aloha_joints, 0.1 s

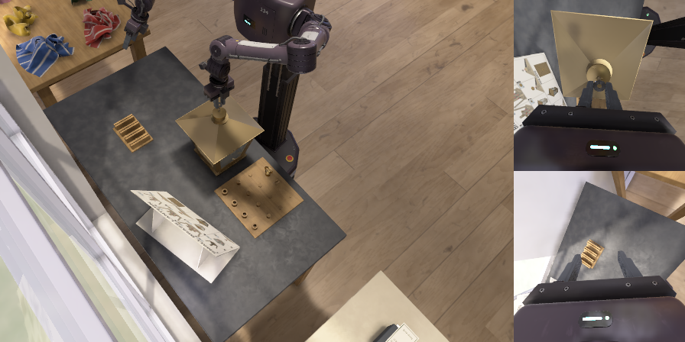R joints 137 88 -129 123 -81 -19 11, 452 -423 393, 42 -21 -88, -86 -40 -31, 69. L joints 120 23 -114 110 -69 21 75, 429 62 380, 0 1 -100, -98 19 0, 22. Torso joints 944. Base. Camera 1183 762 1725, -40 -26 -88, -64 77 7
[2.089, 0.394, -1.997, 1.923, -1.208, 0.368, 1.307, 0.20, 2.387, 1.532, -2.260, 2.143, -1.422, -0.339, 0.188, 0.62, 0.944, 0.000, 0.000, 0.000]

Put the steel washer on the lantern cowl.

[2.063, 0.393, -2.004, 1.928, -1.193, 0.336, 1.314, 0.01, 2.389, 1.534, -2.259, 2.147, -1.425, -0.339, 0.189, 0.62, 0.944, 0.000, 0.000, 0.000]
